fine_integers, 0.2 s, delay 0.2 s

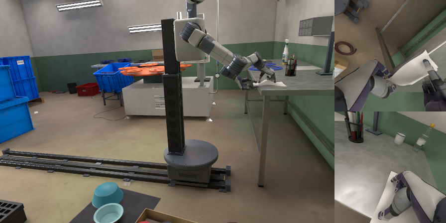R 578 124 812, 1 30 -95, 100 0 1, 65, tips 15 -9 123, 15 98 126, 6 44 74, -10 40 67, -21 39 60. L 480 10 815, 99 -15 1, 0 4 100, 7, tips 15 -31 124, 16 -63 125, 6 -43 74, -10 -40 66, -22 -39 59. Base. Camera 302 -1618 1146, -27 91 -30, 96 26 -7
57793,12446,81239,-20556,-20641,-3296,6531,1546,-930,12262,1547,9842,12589,577,4360,7443,-1005,3996,6658,-2147,3869,6014,47982,1046,81490,12435,11121,10760,699,1502,-3108,12400,1554,-6274,12524,640,-4339,7423,-1007,-4025,6578,-2164,-3941,5909,0,0,0

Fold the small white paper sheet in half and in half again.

57695,12360,80383,-20544,-20577,-3045,5076,1540,-853,12319,1344,9360,12667,620,4417,7521,-1046,3995,6581,-2156,3887,5966,44650,1160,81280,12445,11149,10757,663,1530,-3057,12423,1548,-6312,12535,631,-4353,7374,-1009,-4031,6558,-2136,-3962,5838,-7,1,0
